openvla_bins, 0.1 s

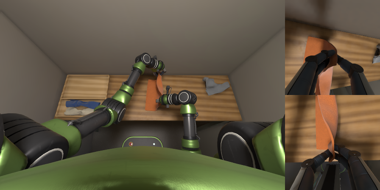R 131 46 825, -10 15 98, 99 5 9, 0, tips 0 -8 146, 12 5 148, -12 3 146. L 130 -155 915, 26 27 93, 96 -16 -23, 0, tips 0 7 145, 12 -1 145, -12 -3 148. Base. Head 0 66. Camera 918, 0 -41 -91

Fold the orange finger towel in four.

134 130 133 128 128 128 0 128 128 128 128 128 128 128 128 128 134 130 132 128 128 128 1 128 128 128 128 128 128 128 128 128 128 128 128 128 128
